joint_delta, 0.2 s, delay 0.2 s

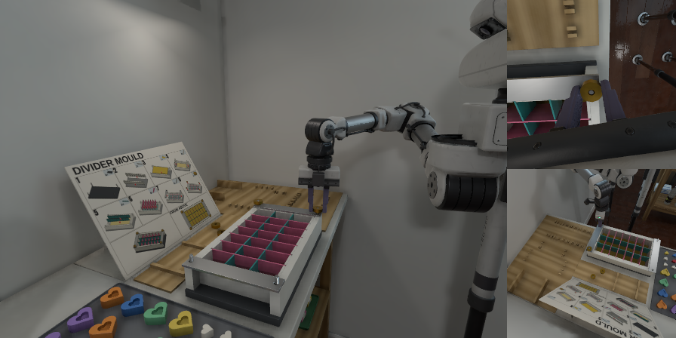R joints 81 109 -77 135 -67 86 135, 557 -50 91, 0 0 -100, -98 -18 0, 27. Torso joints 580. Base. Camera 401 710 397, 42 -88 -24, -91 -42 -3

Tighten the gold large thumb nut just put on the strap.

R508526493500512476759511 T499 B500500500
